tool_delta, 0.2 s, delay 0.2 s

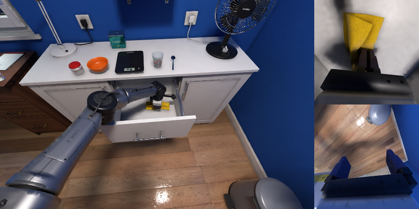R 543 215 -55, 0 100 0, 94 0 -35, 94. L 4 680 471, 0 100 0, -11 0 -99, 5. Base. Head 20 54. Camera 1276, 0 81 58, 100 0 0

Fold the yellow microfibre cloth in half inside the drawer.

R500500500 L500498477500500500495 B500500500
